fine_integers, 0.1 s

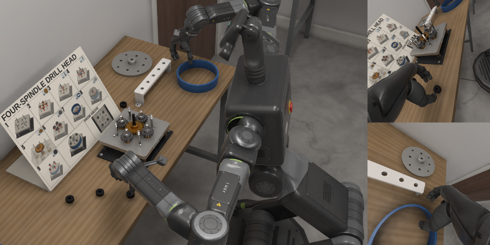R 375 -379 63, -18 11 -98, 85 -49 -21, 64, tips 15 8 125, 24 87 126, 6 87 125, -10 40 67, -22 39 60. L 385 295 63, 0 0 -100, -50 86 0, 39, tips 15 -20 125, 24 -74 126, 6 -74 126, -10 -40 66, -21 -39 59. Camera -45 1357 1391, 17 -71 -68, -97 -23 0
37463,-37943,6293,-25523,-14781,1524,6439,1519,752,12462,2356,8691,12558,632,8692,12532,-995,4032,6653,-2152,3935,5971,38475,29512,6305,-8194,30326,-29,3934,1481,-1980,12464,2358,-7379,12560,615,-7450,12561,-963,-4027,6588,-2115,-3897,5919

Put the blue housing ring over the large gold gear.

37432,-38033,5425,-25524,-14801,1507,4783,1519,1652,12462,2356,7591,12558,632,7592,12532,-1074,4033,6611,-2130,3964,5936,38477,29497,6306,-8195,30337,-38,3918,1498,-2025,12467,2355,-7386,12558,613,-7457,12557,-966,-4039,6596,-2094,-3897,5922
